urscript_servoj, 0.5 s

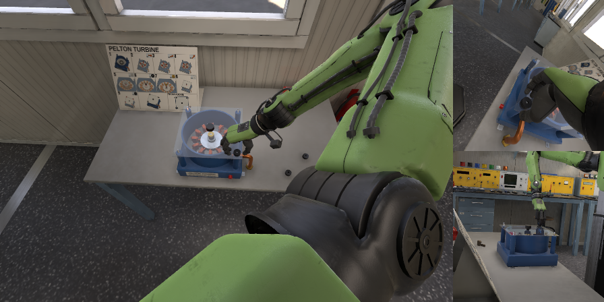R joints -52 111 121 -4 75, 374 -292 174, 0 0 -100, 71 70 0, 40, tips 15 19 124, 24 74 125, 6 74 125, -10 40 66. Torso joints 745. Base. Head -37 57. Camera 105 -43 746, 43 -33 -84, -61 -80 0
servoj([-0.9021, 1.9294, 2.1049, -0.0646, 1.3060])
rq_move(150)
set_thumb([0.015, 0.019, 0.124])
set_index([0.024, 0.074, 0.125])
set_middle([0.006, 0.074, 0.125])
set_ring([-0.010, 0.040, 0.066])
set_torso([0.745])
set_base([0.000, 0.000, 0.0000])
set_head([-0.6507, 1.0005])

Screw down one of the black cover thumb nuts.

servoj([-0.9338, 2.0565, 2.0201, 0.1676, 1.0854])
rq_move(149)
set_thumb([0.015, 0.018, 0.124])
set_base([0.000, 0.000, 0.0005])
